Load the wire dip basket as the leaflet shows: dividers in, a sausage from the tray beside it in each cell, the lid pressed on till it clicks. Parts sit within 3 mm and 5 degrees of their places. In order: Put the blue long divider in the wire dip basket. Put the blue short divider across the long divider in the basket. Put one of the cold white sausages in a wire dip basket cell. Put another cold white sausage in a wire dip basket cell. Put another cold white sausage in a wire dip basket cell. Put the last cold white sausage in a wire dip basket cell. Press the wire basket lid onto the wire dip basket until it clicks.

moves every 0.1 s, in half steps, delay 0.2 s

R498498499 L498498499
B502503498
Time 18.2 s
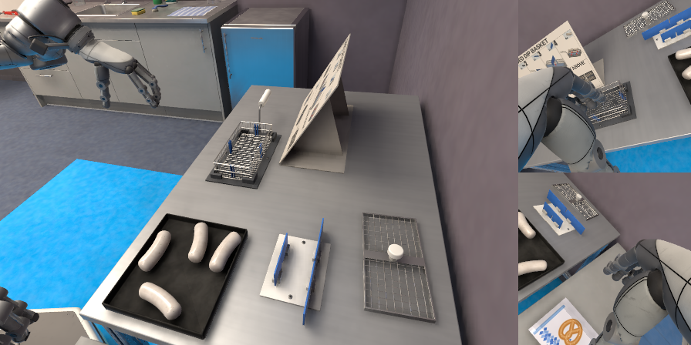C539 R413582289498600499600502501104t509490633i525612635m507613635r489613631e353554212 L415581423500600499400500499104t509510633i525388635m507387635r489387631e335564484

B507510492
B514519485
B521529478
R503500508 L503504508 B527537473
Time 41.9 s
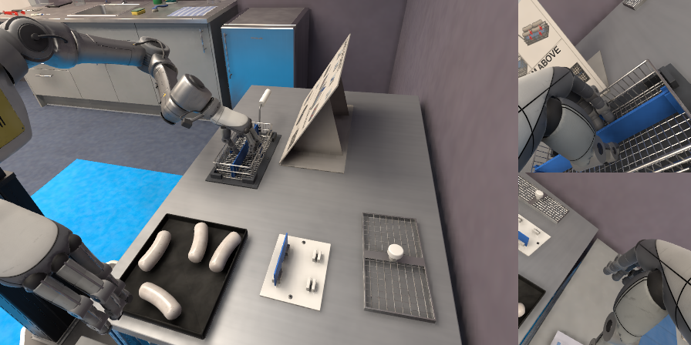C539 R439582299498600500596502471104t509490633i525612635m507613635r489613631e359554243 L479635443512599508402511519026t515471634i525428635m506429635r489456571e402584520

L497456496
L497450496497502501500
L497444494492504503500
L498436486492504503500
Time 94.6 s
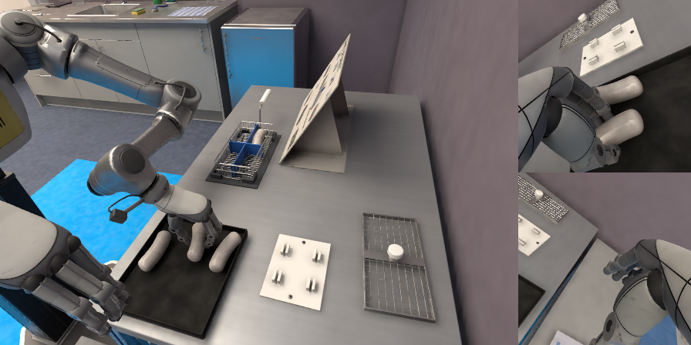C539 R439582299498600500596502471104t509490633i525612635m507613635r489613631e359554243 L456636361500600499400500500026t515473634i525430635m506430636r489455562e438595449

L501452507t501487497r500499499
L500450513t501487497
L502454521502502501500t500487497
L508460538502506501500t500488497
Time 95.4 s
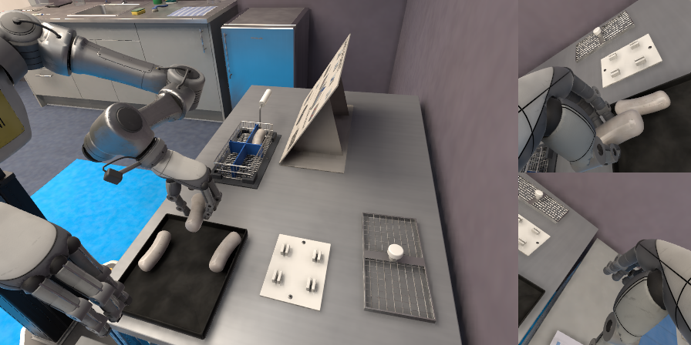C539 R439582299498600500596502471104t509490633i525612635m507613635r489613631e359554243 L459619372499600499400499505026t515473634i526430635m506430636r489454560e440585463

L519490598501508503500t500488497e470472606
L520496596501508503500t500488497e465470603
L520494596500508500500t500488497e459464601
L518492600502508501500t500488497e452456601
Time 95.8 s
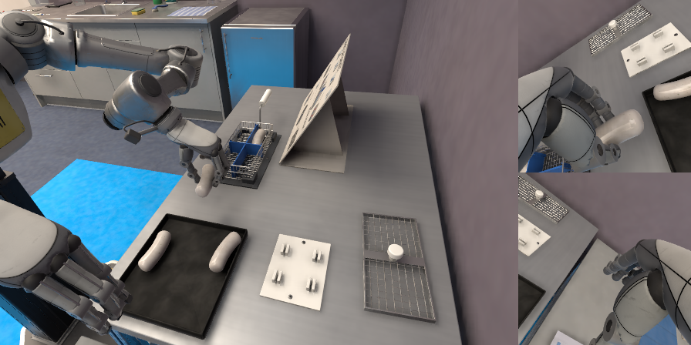C539 R439582299498600500596502471104t509490633i525612635m507613635r489613631e358554243 L463616394497600500401497510026t515473634i526430635m506430636r489454560e434579487

L518492604501508503500t500488497e444450599
L519496607499508502500t500488497e436448593
L521502608501508503500t500488497m500507497e432446589
L522502606501508503500t500488497e435440574
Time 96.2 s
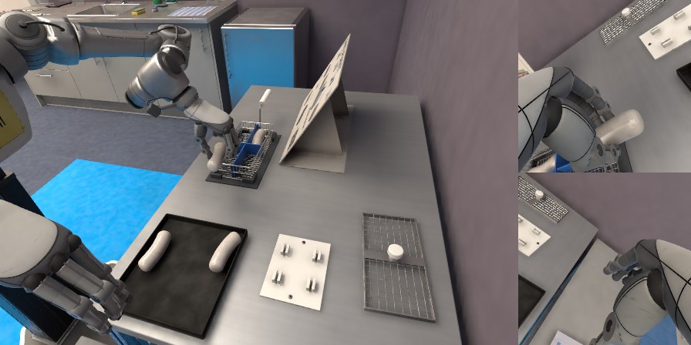C539 R439582299498600500596502471104t509490633i525612635m507613635r489613631e359554243 L468615419496600500402496518026t515473634i526430635m506430636r489454560e422568509

L521500599499508502500t500488497e440436559
L519498591499506502500t500487497
L515500589502506501500t500487498m500506498
L514502582502508501500t500487498
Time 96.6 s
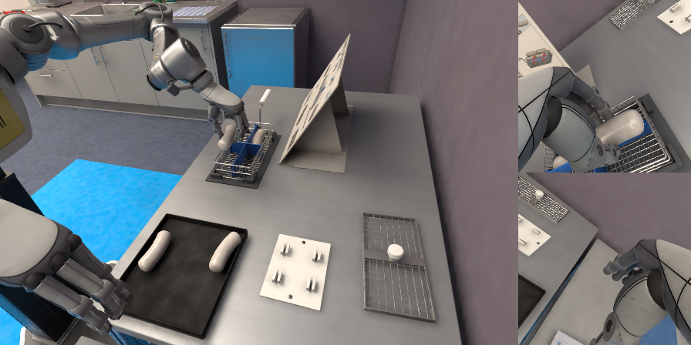C539 R439582299498600500596502471104t509490633i525612635m507613635r489613631e359554243 L473616439494600501403494523026t515473634i526430635m507430636r489454560e408554524

L514502573499508502500t500487497
L515502562499506502500t500487497
L515506550t500487497
L510516541t500488497
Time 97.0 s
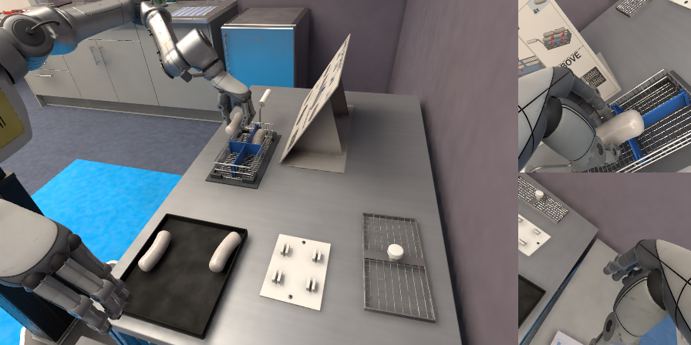C539 R439582299498600500596502471104t509490633i525612635m507613635r489613631e359554243 L476617456493600501405493529026t515472635i526430635m507430636r489454560e399544529

L509526531501500498500t500488497
L504524522t500488497
Lt500488497
Lt500488497
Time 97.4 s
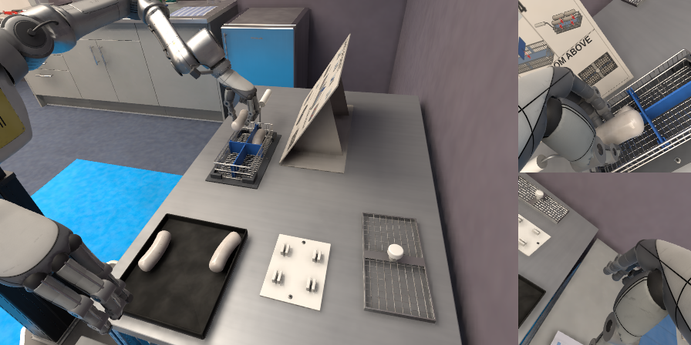C539 R439582299498600500596502471104t509490633i525612635m507613635r489613631e359554243 L479621465493600501405493530026t515472634i526430635m507430636r489454560e397543530

Lt500488497
Lt500488497
Lt500488497
Lt500488497
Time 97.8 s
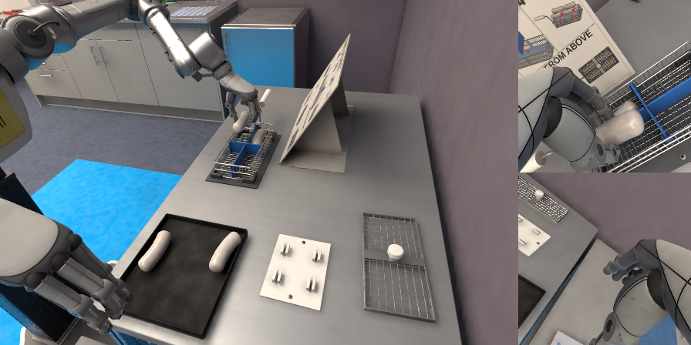C539 R439582299498600500596502471104t509490633i525612635m507613635r489613631e359554243 L479622465493600501405493530026t515472634i526430635m507430636r489454560e397543530

L497498496t500488497
Lt500488497
Lt500488497
L496496498t500488497
Lt500488497
L496500498t500488497
L496508498t500488497
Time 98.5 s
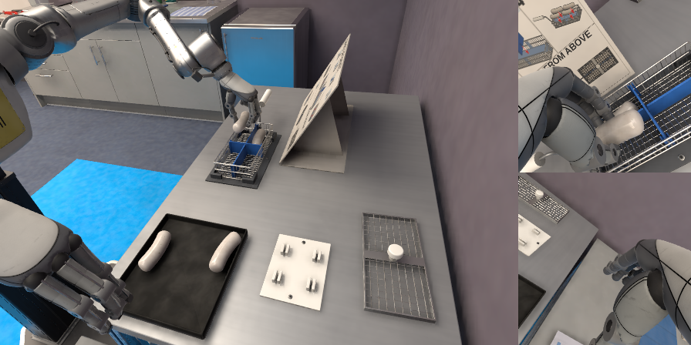C539 R439582299498600500596502471104t509490633i525612635m507613635r489613631e359554243 L479622465493600501405493530026t515472634i526430635m507430636r489454560e397544530

L496516498t500488497
L496518498t500488497
L496516498t500488497
L496512498t500488497
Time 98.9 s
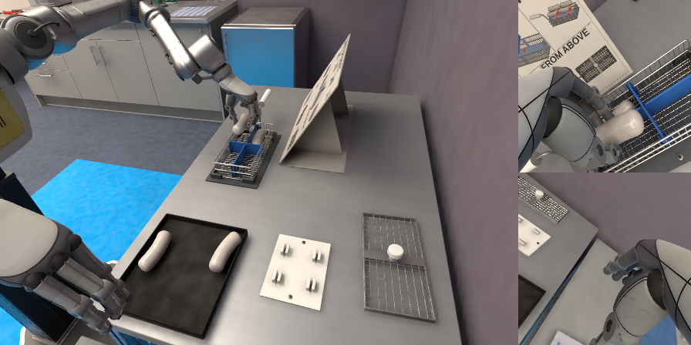C539 R439582299498600500596502471104t509490633i525612635m507613635r489613631e359554243 L479625464493600501405493530026t515472634i526430635m507430636r489454560e397546530

L496512500t500488497
L497510501t500488497
L498508499t500488497
Lt500488497
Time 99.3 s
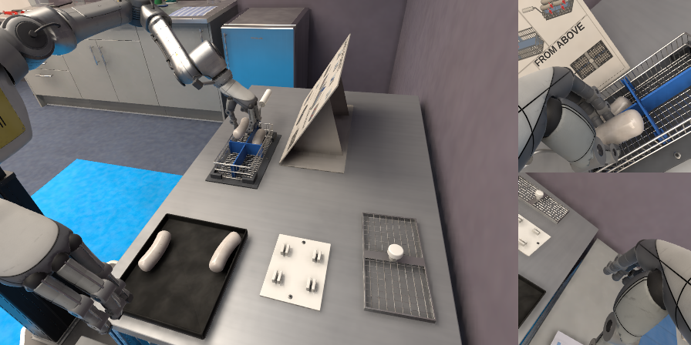C539 R439582299498600500596502471104t509490633i525612635m507613635r489613631e359554243 L479628464493600501405493530026t515472634i526430635m507430636r489454560e397548530

Lt500488497i499506498
Lt500488497
Lt500488497
Lt500491498i499505499m500505498
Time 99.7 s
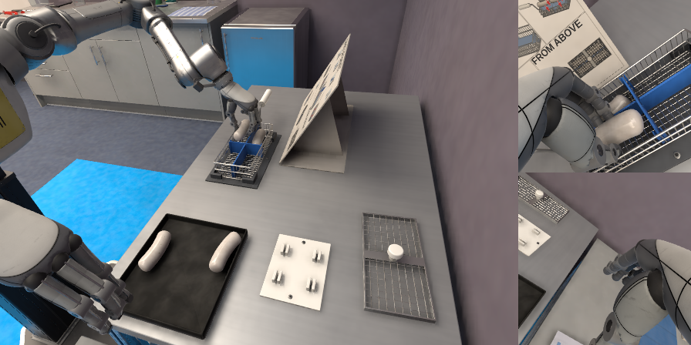C539 R439582299498600500596502471104t509490633i525612635m507613635r489613631e359554243 L479629464493600501405493530026t515472634i526430635m507430636r489454560e398549530

Lt500497500i500502500m500502500
Lt500501500i500499500m500499500
hold
Lt500501500i500499500
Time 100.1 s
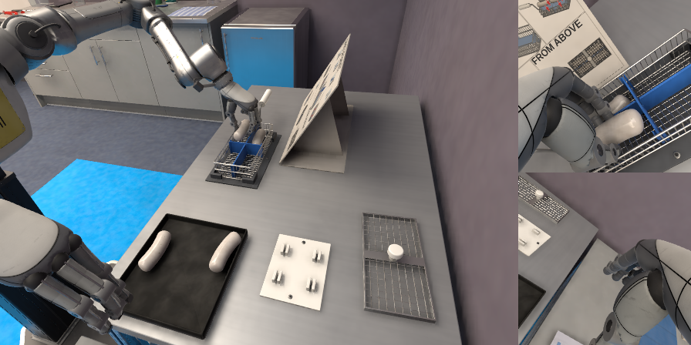C539 R439582299498600500596502471104t509490633i525612635m507613635r489613631e359554243 L479629464493600501405493530027t515472634i526429636m507429637r489454560e398549530

Lt500502500m500499500
Lt499504500i500497500m500497500
Lt499507500i500496500m500496500
Lt499508500i500496499m500495499
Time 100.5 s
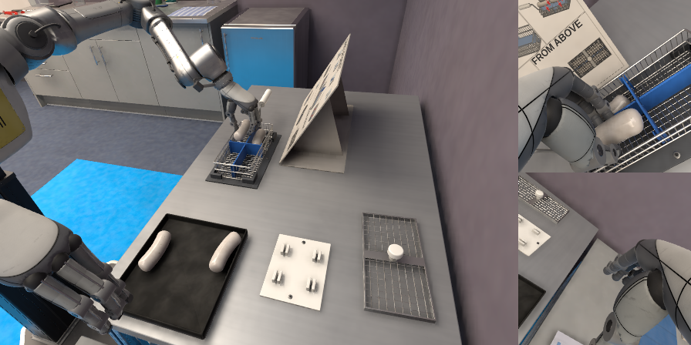C539 R439582299498600500596502471104t509490633i525612635m507613635r489613631e359554243 L479629464493600501405493530029t515472634i526428636m507427636r489454560e398549530

Lt499508500i500496499
Lt499508501i500496500
Lt499508501i500500501
Lm500499501
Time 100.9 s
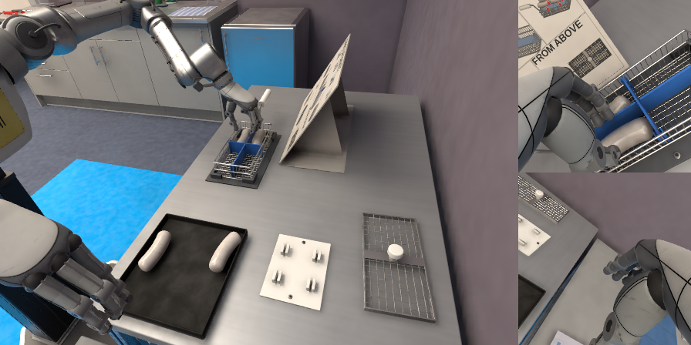C539 R439582299498600500596502471104t509490633i525612635m507613635r489613631e359554243 L479629464493600501405493530036t514475633i526423635m507423635r489454560e398549530

Li500502500m500500501
Lt499507501m500501501
L496498500m500502500
L496484500t499507501
